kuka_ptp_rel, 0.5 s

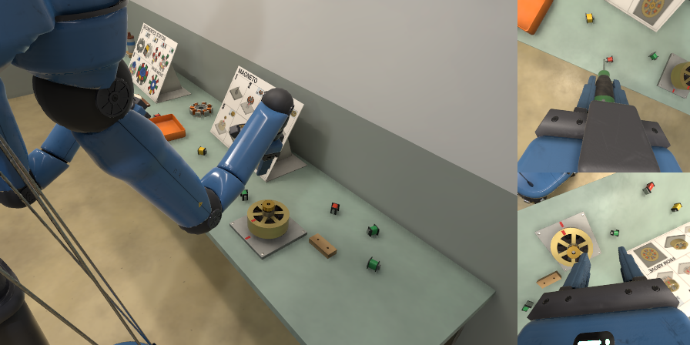R joints -5 21 97 20 -111 38, 556 -101 221, 7 33 -94, 40 86 33, 52. L joints 6 -9 135 5 -95 -5, 453 236 240, 52 -3 -85, -1 -100 3, 30. Torso joints 795. Base. Camera -134 -668 836, 63 51 -59, 64 -77 1

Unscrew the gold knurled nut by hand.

R: PTP_REL {A1 -0.87, A2 -0.52, A3 -2.02, A4 -6.25, A5 0.13, A6 40.54}
R: GRIP(62.0)
L: PTP_REL {A1 0.44, A2 -0.88, A3 1.21, A4 -0.79, A5 -0.02, A6 -0.59}
L: GRIP(0.4)
